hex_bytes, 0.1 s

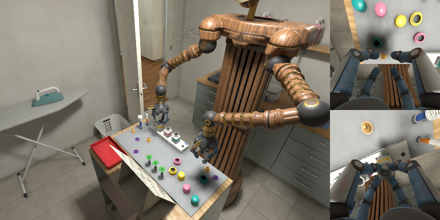R -17 927 1173, 0 100 0, 44 0 90, 34, tips 0 -27 177, 28 0 178, 0 27 178, -28 0 178. L 249 864 761, 0 100 0, -100 0 5, 50, tips 0 35 179, 35 0 179, 0 -35 179, -35 0 179. Base. Camera 1058, 1 57 82, 100 -2 0

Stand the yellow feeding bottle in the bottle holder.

8047FC816800800800E6F800800800800800800800800800800800800800800800800800800BDE800800800800800800800800800800800800800800800
